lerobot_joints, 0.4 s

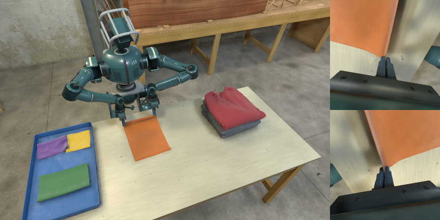R joints 104 24 -130 131 -115 60 23, 322 -100 853, 19 0 -98, 98 0 19, 2. L joints 92 42 -114 138 -117 76 11, 311 136 877, 19 0 -98, -98 0 -19, 2. Torso joints 393. Base. Camera 1325 -137 1938, -67 24 -70, 33 94 0
{"right_j1.pos": 104.5, "right_j2.pos": 24.3, "right_j3.pos": -129.7, "right_j4.pos": 131.3, "right_j5.pos": -115.0, "right_j6.pos": 60.0, "right_j7.pos": 22.9, "right_grip.pos": 2, "left_j1.pos": 92.0, "left_j2.pos": 42.2, "left_j3.pos": -113.7, "left_j4.pos": 138.2, "left_j5.pos": -117.4, "left_j6.pos": 75.8, "left_j7.pos": 10.6, "left_grip.pos": 2, "t1.pos": 392.7, "forward.pos": 0.0, "left.pos": 0.0, "turn_left.pos": 0.0}

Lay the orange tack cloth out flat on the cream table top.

{"right_j1.pos": 98.7, "right_j2.pos": 25.0, "right_j3.pos": -128.4, "right_j4.pos": 130.1, "right_j5.pos": -115.8, "right_j6.pos": 61.3, "right_j7.pos": 21.7, "right_grip.pos": 0, "left_j1.pos": 88.2, "left_j2.pos": 40.9, "left_j3.pos": -117.5, "left_j4.pos": 138.0, "left_j5.pos": -121.3, "left_j6.pos": 73.8, "left_j7.pos": 13.2, "left_grip.pos": 5, "t1.pos": 394.9, "forward.pos": 0.0, "left.pos": 0.0, "turn_left.pos": 0.0}
